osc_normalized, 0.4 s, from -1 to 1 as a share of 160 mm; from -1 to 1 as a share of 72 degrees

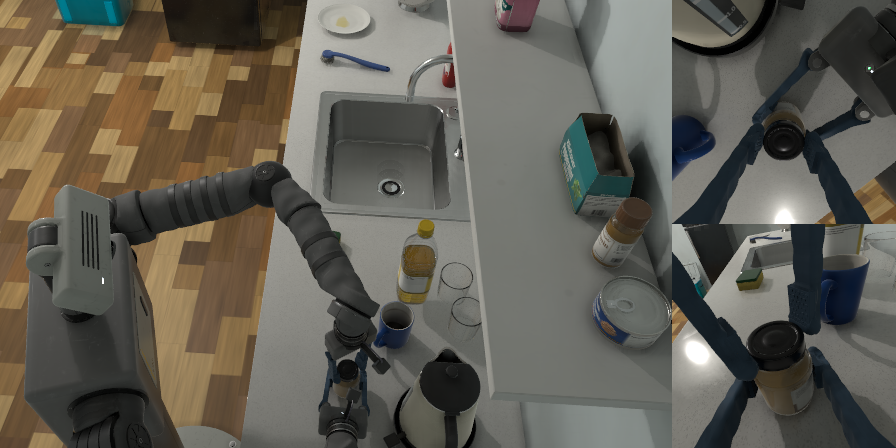R 497 -89 35, 32 86 -41, 94 -35 0, 55. L 495 -97 96, 0 0 -100, -97 -24 0, 48. Camera 276 -660 1338, 19 60 -78, 96 -26 3

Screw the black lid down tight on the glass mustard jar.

[0.000, 0.000, 0.000, 0.000, 0.000, 0.000, 0.27, 0.002, -0.001, -0.002, 0.001, -0.001, -0.638, 0.37]
